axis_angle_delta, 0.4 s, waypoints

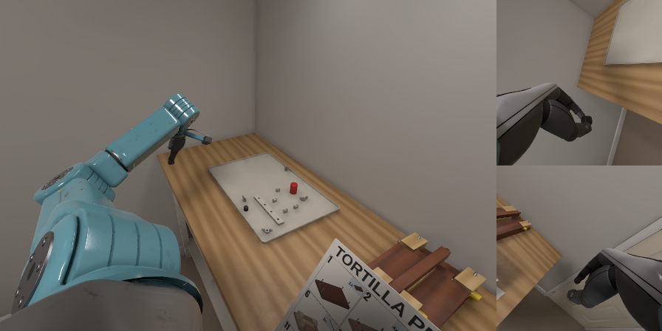R 420 -280 385, 0 0 -100, 100 0 0, 7, tips 15 31 124, 15 63 125, 7 44 74. L 198 768 246, -39 15 -91, -36 -93 0, 4, tips 17 -33 124, 16 -60 125, 7 -45 62. Base. Head 60 31. Camera 86 78 615, 43 74 -52, 87 -50 0

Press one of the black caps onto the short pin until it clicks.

right position: 0.1 0.0 -1.4; gripper: 0.7; index: 0.0 0.0 0.0; middle: 0.0 0.0 0.0
left position: 0.0 0.0 -1.3; gripper: 0.0; thumb: 0.0 -1.5 -0.5; index: 0.2 1.4 -0.5; middle: 0.0 0.0 0.0
base: 0.0 0.0 0.0
